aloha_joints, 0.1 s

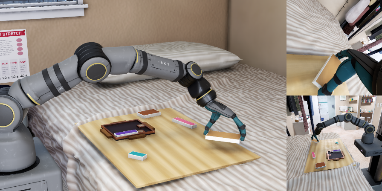R joints 21 57 29 57 -63 52 70, 674 -138 53, 2 -2 -100, 68 -73 2, 81, tips 13 -19 99, 18 93 102, 3 94 103. Torso joints 506. Base. Camera -90 -1203 546, 40 87 -27, 91 -42 -2
[0.373, 0.993, 0.499, 0.991, -1.098, 0.903, 1.214, 1.00, 0.013, -0.019, 0.099, 0.018, 0.093, 0.102, 0.003, 0.094, 0.103, 0.506, 0.000, 0.000, 0.000]

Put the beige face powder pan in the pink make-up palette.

[0.373, 0.972, 0.497, 1.031, -1.102, 0.892, 1.232, 1.00, 0.012, -0.015, 0.100, 0.018, 0.087, 0.104, 0.003, 0.094, 0.102, 0.506, 0.000, 0.000, 0.000]
